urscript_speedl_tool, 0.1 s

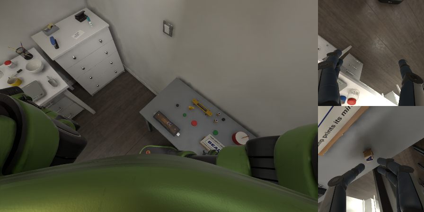R 326 971 -4, -21 97 -15, 24 -10 -97, 28, tips 0 -23 146, 12 22 147, -12 22 147. L -720 767 216, 0 100 0, -8 0 -100, 126, tips 0 75 145, 12 -74 147, -12 -74 147. Base. Camera 1029, 0 92 39, 100 0 0

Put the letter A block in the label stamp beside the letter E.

speedl(in_tool([0.000, 0.000, 0.000, 0.00, 0.00, 0.00]), a=5) # right
rq_move(198) # right
set_thumb([0.000, 0.000, 0.000]) # right
set_index([0.000, 0.000, 0.000]) # right
set_middle([0.000, 0.000, 0.000]) # right
speedl(in_tool([0.000, 0.000, 0.000, 0.00, 0.00, 0.00]), a=5) # left
rq_move(0) # left
set_thumb([0.000, 0.000, 0.000]) # left
set_index([0.000, 0.000, 0.000]) # left
set_middle([0.000, 0.000, 0.000]) # left
set_base([0.000, 0.000, 0.00])
